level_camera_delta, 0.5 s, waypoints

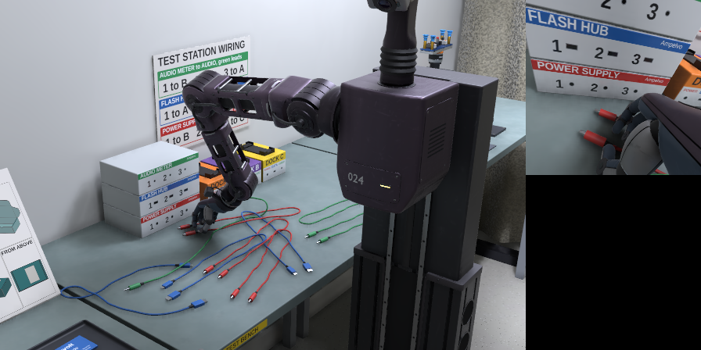R -169 784 1579, -41 89 -20, -44 1 90, 8, tips 15 25 90, 15 54 91, 5 36 62, -9 34 56, -18 33 50. Base. Camera 1642, 0 37 93, 100 -1 0

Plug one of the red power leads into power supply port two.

R499512500501499500499t500502500i500498500m500500501r500500500l500500500 B500500500
